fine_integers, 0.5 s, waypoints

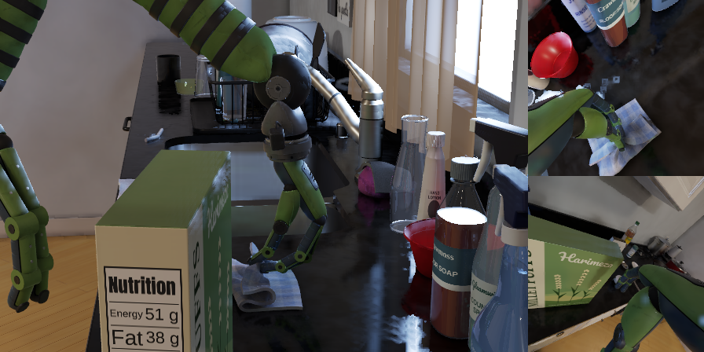R 571 3 1167, 0 0 -100, 100 0 0, 118, tips 15 -28 141, 23 110 144, 6 110 144. L 400 558 962, -41 -34 -85, -65 -55 53, 3, tips 14 -33 146, 23 -49 143, 6 -53 144. Camera 1127 -334 1408, -61 75 -27, 78 63 0
57139,325,116744,-22205,-22222,48,11810,1507,-2774,14082,2316,11015,14384,617,11043,14375,39962,55803,96165,23739,-11090,-3221,277,1373,-3307,14634,2271,-4911,14251,600,-5257,14388

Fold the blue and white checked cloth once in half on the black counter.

57115,306,116754,-22205,-22223,21,11810,1507,-2774,14083,2316,11015,14384,617,11042,14376,38431,53439,98764,23735,-11074,-3228,0,1592,-4589,14537,2122,-4337,14037,575,-4678,14117
